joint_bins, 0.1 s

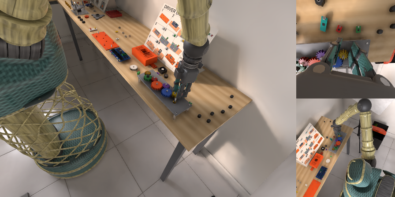R joints 155 34 -16 120 -44 -32 28, 556 -506 80, -1 0 -100, -35 -94 0, 30. Torso joints 563. Base. Camera 128 -789 568, 42 50 -75, 81 -58 7

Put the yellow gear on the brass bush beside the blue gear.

128 129 128 128 128 128 128 91 128 128 128 128
